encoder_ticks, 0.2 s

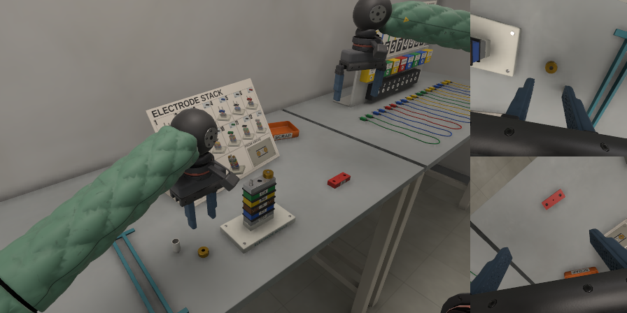R joints 117 33 -88 102 -64 101 -108, 683 -51 282, 0 0 -100, 0 100 0, 110. L joints 138 85 -118 134 106 -101 73, 488 435 115, 1 0 -100, -41 91 0, 40. Torso joints 478. Camera -14 489 561, 83 -22 -51, -26 -96 -2
3376,2424,1050,3209,1315,3199,819,110,3621,3016,706,3570,3258,894,2884,40,478

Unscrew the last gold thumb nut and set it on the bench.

3376,2425,1050,3209,1315,3199,819,110,3626,2967,743,3549,3312,882,2804,40,478
